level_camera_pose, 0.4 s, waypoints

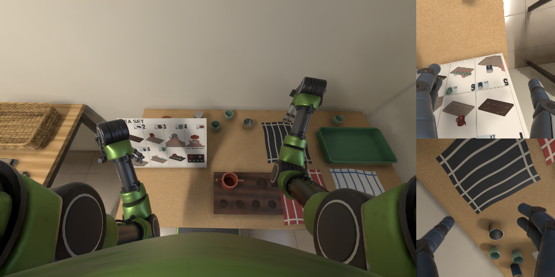R 418 664 522, 0 100 0, -46 0 -89, 96, tips 0 -57 145, 12 56 147, -12 56 147. L -365 661 286, 0 100 0, -96 0 28, 126, tips 0 75 145, 12 -74 147, -12 -74 147. Base. Camera 1645, 0 88 48, 100 0 0
R604666380500600500454500411096t500500500i500500500m500500500 L409665321500600500404500528126t500500500i500500500m500500500 B500500500

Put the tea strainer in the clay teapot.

R602668382500600500454500411096t500499500m500501500 L409665322
